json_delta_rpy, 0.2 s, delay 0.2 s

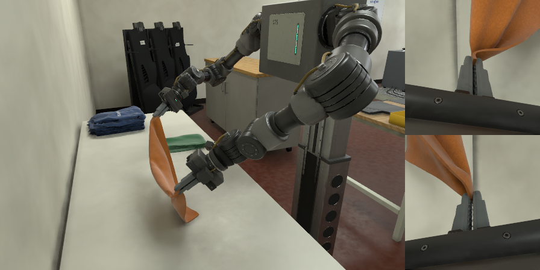R 583 -245 1080, 77 31 -56, 52 21 83, 4. L 607 242 1003, 74 -25 -63, -59 20 -78, 3. Base. Camera 761 939 1446, -29 -89 -36, -95 32 -2

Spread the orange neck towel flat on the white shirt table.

{"right": {"position": {"x": -0.8, "y": 0.2, "z": -1.9}, "rotation": {"roll": 0.0, "pitch": 0.0, "yaw": 0.5}, "grip": 0.03}, "left": {"position": {"x": 16.6, "y": -2.5, "z": -17.7}, "rotation": {"roll": 0.5, "pitch": 1.2, "yaw": -1.4}, "grip": 0.00}}
